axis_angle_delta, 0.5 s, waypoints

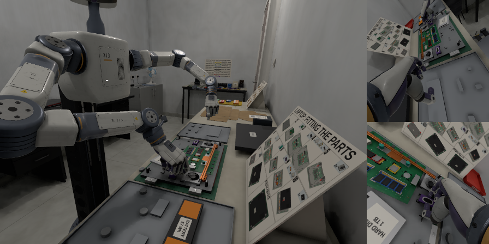R 483 -148 6, -4 7 -100, 100 -2 -4, 9, tips 16 30 107, 18 63 108, 7 45 63, -10 43 56, -22 42 51. L 495 323 91, 0 0 -100, -27 96 0, 34, tips 15 -13 109, 15 -80 110, 6 -44 75, -10 -40 66, -21 -39 60. Base. Camera 693 -665 380, -32 90 -30, 94 34 3

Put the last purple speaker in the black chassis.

right position: -0.1 0.0 -0.2; rotation: 0.39 0.24 -0.89 0.2; gripper: 0.0; thumb: 0.1 0.3 -0.2; index: 0.1 -0.6 -0.3; middle: 0.0 0.0 0.0; ring: 0.0 0.0 0.0; little: 0.0 0.0 0.0
left position: 0.0 0.0 0.0; gripper: 3.3; thumb: 0.0 0.0 0.0; index: 0.0 0.0 -0.1; middle: 0.0 0.0 0.0; ring: 0.0 0.0 0.0; little: 0.0 0.0 0.1
